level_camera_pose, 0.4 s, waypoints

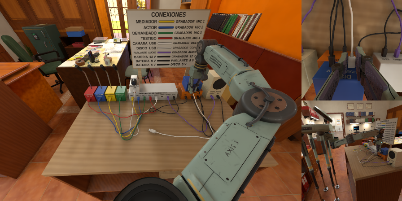R 262 393 556, 0 100 4, -100 0 -8, 16. Base. Head 0 41. Camera 503, 0 66 75, 100 0 0
R565598389500600504400500492016 B500500500 E500500

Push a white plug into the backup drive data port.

R565598389499600504400499491028
